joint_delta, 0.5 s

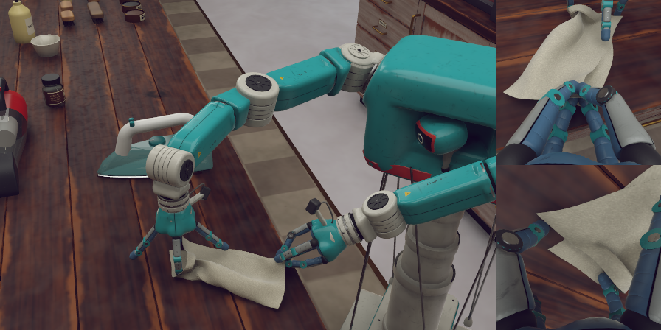R joints 88 45 -85 30 -75 85 146, 637 -411 13, 3 3 -100, 81 58 4, 82, tips 0 -50 123, 95 0 110, 0 45 123, -90 0 114. L joints 107 8 -110 65 32 -7 -133, 564 -211 37, 44 -75 -49, -44 -66 62, 0, tips 0 5 124, 7 0 127, 0 -6 126, -6 0 125. Torso joints 386. Camera 1320 116 819, -73 -39 -57, -48 88 0

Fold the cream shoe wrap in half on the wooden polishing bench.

R505462502425498509414497t500503500i502500499m500500500r494500495 L501500499500501500500500t500487493i477500486m500522486r520500487
